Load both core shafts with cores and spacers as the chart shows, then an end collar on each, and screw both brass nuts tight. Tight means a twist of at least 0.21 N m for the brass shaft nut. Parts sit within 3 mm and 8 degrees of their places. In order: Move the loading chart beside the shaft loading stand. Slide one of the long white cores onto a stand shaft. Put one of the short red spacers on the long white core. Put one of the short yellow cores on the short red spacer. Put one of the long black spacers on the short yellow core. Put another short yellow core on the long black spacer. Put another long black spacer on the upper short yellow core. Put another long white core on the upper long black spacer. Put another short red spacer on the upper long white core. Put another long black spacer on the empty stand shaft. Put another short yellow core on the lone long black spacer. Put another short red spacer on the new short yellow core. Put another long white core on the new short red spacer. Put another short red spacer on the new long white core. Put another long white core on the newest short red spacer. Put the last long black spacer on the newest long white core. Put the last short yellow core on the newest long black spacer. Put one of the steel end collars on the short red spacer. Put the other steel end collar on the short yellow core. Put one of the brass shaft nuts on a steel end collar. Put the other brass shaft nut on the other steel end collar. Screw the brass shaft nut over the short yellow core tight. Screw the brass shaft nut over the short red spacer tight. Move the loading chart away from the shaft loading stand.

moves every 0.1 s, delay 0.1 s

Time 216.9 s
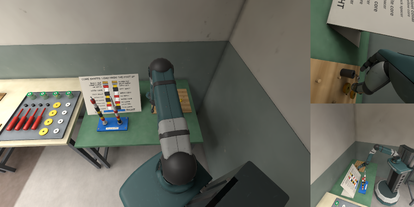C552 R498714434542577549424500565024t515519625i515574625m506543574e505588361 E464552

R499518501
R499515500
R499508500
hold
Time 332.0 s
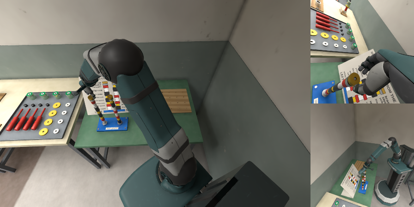C552 R405650383500600500428501569039t510517624i521571625m504571625e480547316 E464552

R483500491500497501500t508509500
R495500486t507512499
R512500477500498501500t504511499
R520499482500500500500t499502500
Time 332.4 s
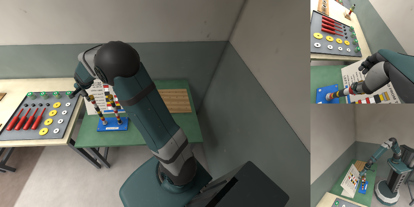C552 R403650377500600500425500566033t518524624i521572625m504571626e482545313 E464552

R517499499500502500500t497498500
R514501512500504500500t497496500m500498499
R517501517499505500500m499494498
R521500516499505499500m499493498
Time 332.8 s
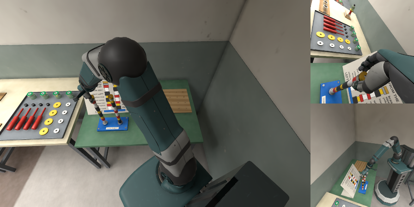C552 R409650377499600500427499568037t516523624i521572625m505577627e485544312 E464552

R522500514500504499500m499492498
R507500516i499492499m500498499
R483500520i499491499m500501500
R474501513500499500500i500497500
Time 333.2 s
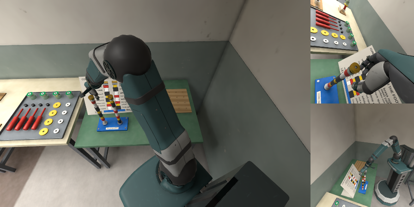C552 R412649384500600500430500571034t516522624i521572625m504570624e483546316 E464552

R482501498500497500500i501500500
R490499489500497500500i500501500m500501501
R489499488500497500500t506505500i500501500
R485500490500497501500t507506500
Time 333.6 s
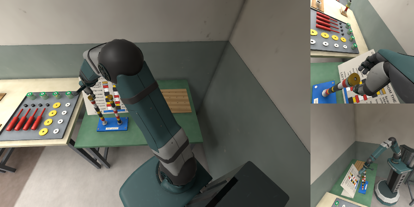C552 R405650383501600499428501569040t510516624i521571625m504572625e480547316 E464552

R483500491500497501500t508510500
R495500486t506513499
R512500477500498500500t503510499
R520499482500500500500t499501500
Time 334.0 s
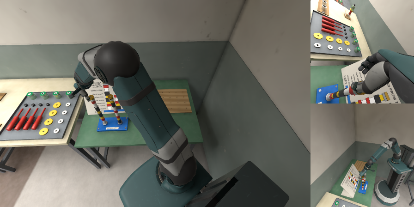C552 R402650377500600499425501566032t518524624i521571625m504572626e482545313 E464552

R517499498500502500500t497497500
R514501512500504500500
R517502518500505500500m500494498
R522500516500505500500m500492498
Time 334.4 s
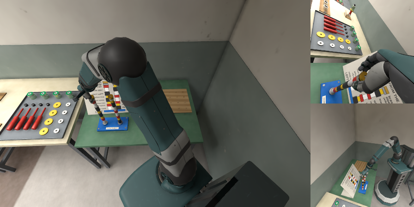C552 R409650377500600500427500568037t515523624i521572625m504577627e485544313 E464552

R523500513500505499500t500499500m500493498
R507500516i499492499
R483500520500500499500i499490499m500501501
R474501513500498500500i500496500m500502501
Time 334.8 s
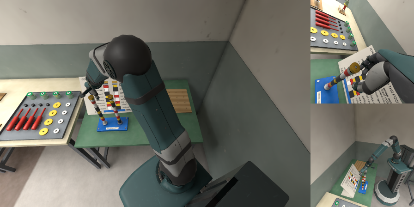C552 R412650384500600500430500572033t515522624i521572625m504569624e483546316 E464552

R482502499500498500500i500501500
R490499489500497500500i500502500
R489499488500497500500t506504500
R484500490500497501500
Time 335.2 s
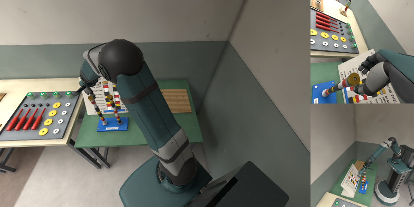C552 R405650383501600500427501569039t508517624i521571625m504571625e480547316 E464552

R483500491500497501500t509509500
R495500486t509513500
R512500477500499500500t505511499
R520499482t500502500
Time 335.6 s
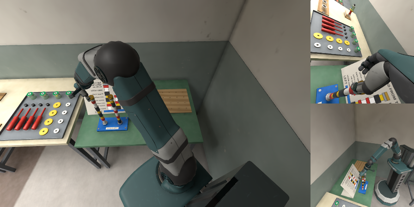C552 R402650378500600500425501566033t518524624i521571625m504571625e482545313 E464552

R518499498500502500500t497498500
R514501513500504500500
R517502518499505500500t497497500m499495499
R522501517499505500500m498493498
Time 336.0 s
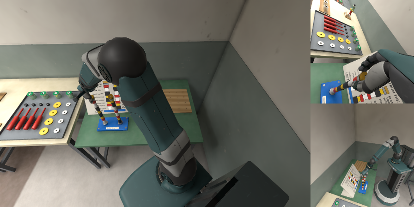C552 R409650377500600500427500568036t516523624i521572625m505577626e485544313 E464552

R523500513500505499500m499493498
R518500509i499492499m500497499
R510500504i499491499m500501500
R503500501i500494499
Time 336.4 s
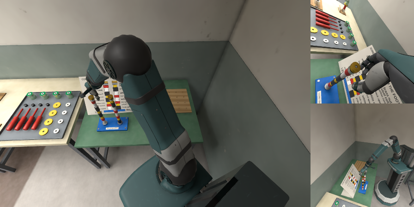C552 R415650382500600500431500572034t515522624i521572625m504570625e486543314 E464552

Ri500499500
Ri500502500
hold
R495500503
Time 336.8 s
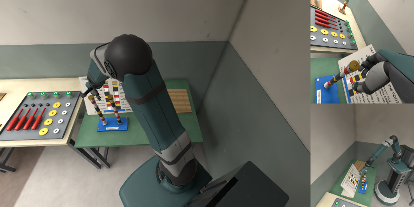C552 R415650382500600500431500572034t515522624i521571625m504571625e486543314 E464552

R481500511500499500500
R472500515500498500500
R477501505500498500500
R486500493500498501500
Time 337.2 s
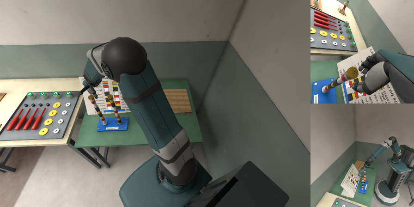C552 R408650386501600500429501571036t514521624i521572625m504572625e482547317 E464552

R489498488501497501500t503503500
R487500489501497500500t507504500
R484500490500497500500t511506500
R487500487500498501500t515509500
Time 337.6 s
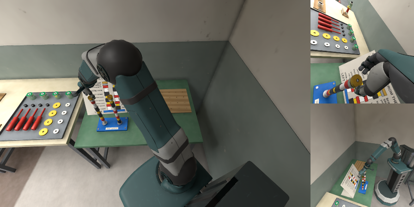C552 R403650381501600500426501567043t506513624i521572625m504572625e479548315 E464552

R502500481500498501500t512514500
R518500479500499500500t504507500
R520498491500501500500t498500500
R516499506500503500500t495497500
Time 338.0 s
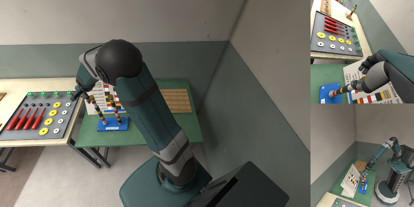C552 R406650375500600500425500566033t520525624i521572625m504574625e483544312 E464552

R515501515499505500500m500495499
R519501517499505500500m500493499
R522500514500505500500i500499500m500492499
R516500514500503499500i499494500
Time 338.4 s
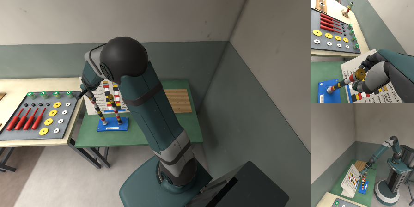C552 R411650380500600500429500570038t515522624i522578626m504572625e485544314 E464552

R495500518502496497500i499491500m500499500
R475500517505490495500i500494499m500502500
R475501504506486495500i500499500
R486500491507485495500i500501500
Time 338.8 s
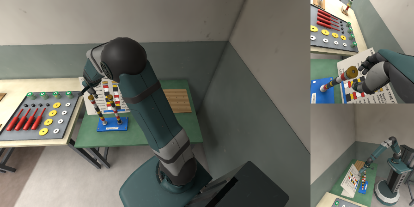C552 R407650386504600504423500564034t515521624i521570625m504571625e481547317 E464552

R494499485508484495500
R496500486508485495500t505503500i500501500
R501501490508488496500t506504500
R505501493506492498500t507506500
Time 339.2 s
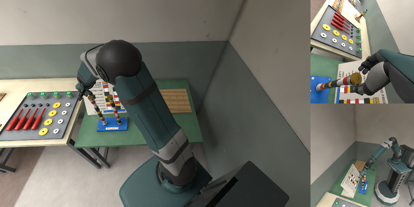C552 R405650381510598517411501546038t512518625i521571625m504572625e481546314 E464552

R505500496503496499500t505506499
Rt501502500
R500500500t498500500
R500500500500500500500t497499500
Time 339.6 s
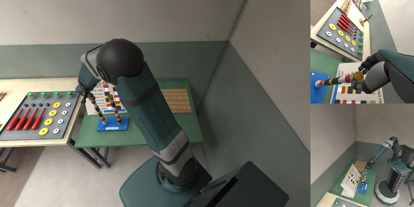C552 R407650380510597522409500541034t516523624i521571625m504572625e482545313 E464552

R500500500t498504500i500495500m500496500
hold
Rt500501500i500495500m500496500
Rt500499500i500495500m500496500
Ri500495500m500496500
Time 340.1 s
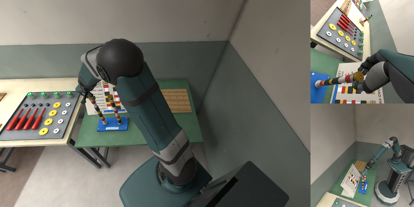C552 R407650380510597522409500541028t515524625i521566626m504567625e482545313 E464552

Ri500499500m500496500
Rm500496501
Rm500496501
Rm500495500
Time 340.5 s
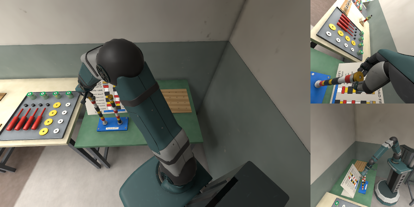C552 R407650380510597522409500541026t515523625i521565626m504562626e482545313 E464552

Rt501510498i500493498m500497498
R501500500499501500500t502523494i499485495m500494496
R501500501496506502500t503533488i499479492m501490494
R501499502493510504500t503529490i499481493m501490495
R501499502492512504500t503525492i499483494m501491496
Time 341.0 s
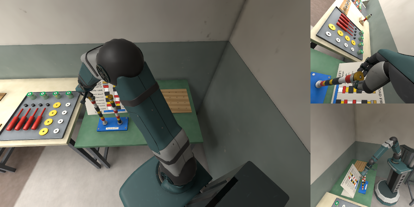C552 R407650380509598518411500546021t514526624i521563625m504562625e482546314 E464552

R501499502492512505500t504528490i499482493m500490496
R502499502493513505500t506532488i499480492m500488495
R502499502493513506500
R502499503493513506500t509532488
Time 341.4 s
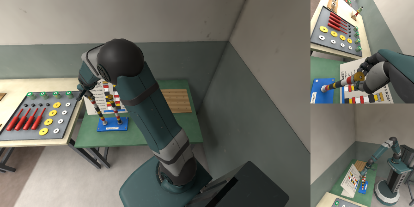C552 R407650380504600506421500561021t511526624i523561625m504562625e482546314 E464552

R503499502494512505500
R503499502495509504500t512533487
R502499501497506503500
R501499501498505503500
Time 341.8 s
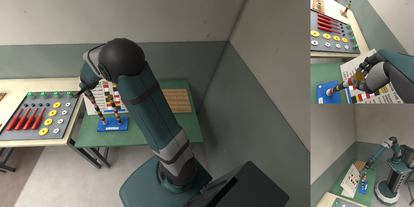C552 R407650380498600497431500572020t510527624i524562625m504562625e482546315 E464552

R501499501498505502500t513532487i496480491
R501499501498505502500
R501499501498504502500t515532487
R501499501498505503500
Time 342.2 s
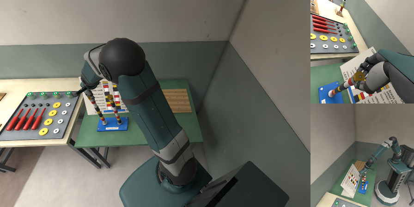C552 R407650381494600495435500576020t509527624i521562625m504562625e483546315 E464552

R501499501498505503500
R500500500500499499500
R500500499501497498500t517533487
hold
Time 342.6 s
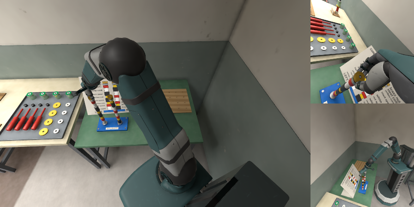C552 R407650380493600494436500577020t509527624i521562625m504562625e482546315 E464552

Rt518533487
R500500500
R500500499500500500500
Rt519533486
hold
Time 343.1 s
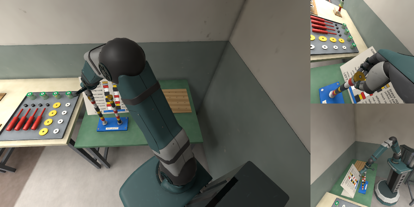C552 R407650380494600495436500577020t520527624i520562625m503562625e482546314 E464552

Rt507531487
Rt489518493i500482493m501490496
Rt489501501i500485494
R504499496t490502501i500481493m501489497
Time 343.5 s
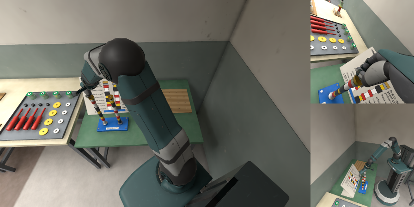C552 R406650381493600495436500577000t528555614i520558624m504558624e483546315 E464552

Rt491503500i500480492m501488496
R504500497t494501501i499482493m501489496
Rt492488506i497494497m500502499
Rt490470509i496513501m500519501
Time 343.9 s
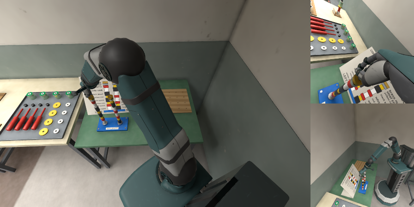C552 R406650381493600495436500577000t529553615i522558625m504558625e483546315 E464552

R503502496t489458509i501525500m500525500
Rt487456509i500522501
Rt485452506i499517500m500513499
R507507497t483447504
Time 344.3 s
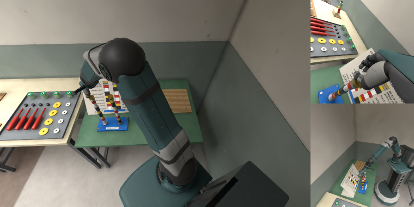C552 R405649381492600495437499577026t526542618i522582626m504583626e483545314 E464552

Rt481443501
Rt485448495
R499503501t499495499
Rt505514504
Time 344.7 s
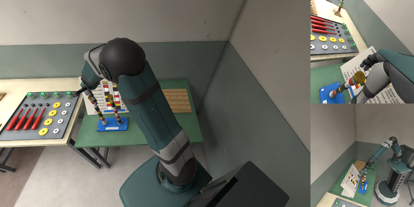C552 R407651380494600494436500577086t508485619i521586626m504586625e483545315 E464552

Rt507519505
Rt504514502
hold
Rt501504500
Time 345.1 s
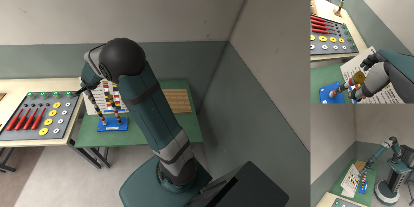C552 R407650380494600494436500577065t515506624i521586626m504586625e483545315 E464552

hold
R500497500
R500487500
R500478501499501500500
R501474502496503498500
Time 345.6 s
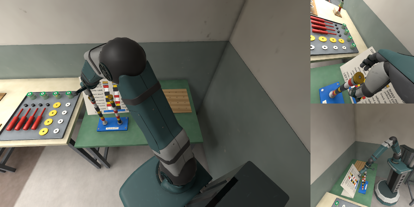C552 R407647380493600494436500577064t515507624i521586626m504586625e484544313 E464552

R501475504493505497500
R501476506490507495500
R502477507488509494500
R503479508487510493500
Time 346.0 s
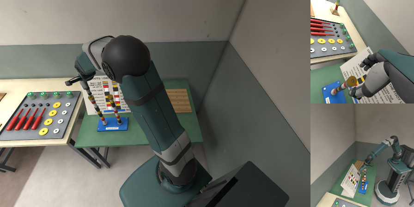C552 R407636382498599483443512581064t515507624i521586626m504586625e485544314 E464552

R504482509487510493500
R504484511488510493500
R506486512488511493500
R508491514489511493500
